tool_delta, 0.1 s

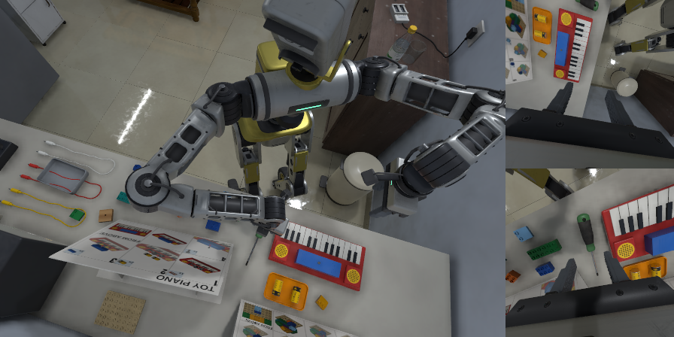R 84 816 155, 0 100 1, 91 1 -42, 52. L 336 576 175, 0 100 0, 30 0 96, 60. Base. Camera 937, 5 92 40, 100 -6 0

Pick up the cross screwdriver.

R495501534500499500497 L486480490500500458495 B500500500
